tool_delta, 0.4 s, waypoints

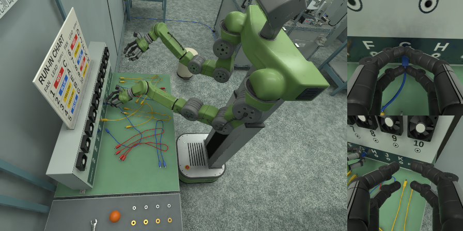R -210 721 931, -76 56 -34, -41 0 91, 15, tips 18 -16 146, 18 16 146, -18 16 146, -18 -16 146. L -298 870 669, -86 51 -6, -7 0 100, 0, tips 18 3 145, 18 -6 146, -18 -7 146, -18 8 146. Base. Camera 941, 9 82 56, 99 -11 0

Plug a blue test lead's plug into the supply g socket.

R500500500500500500501t500499500i500500500m500500500r500500500 L499500500500500500515t500512501i500490501m500489501r500509501 B500500500
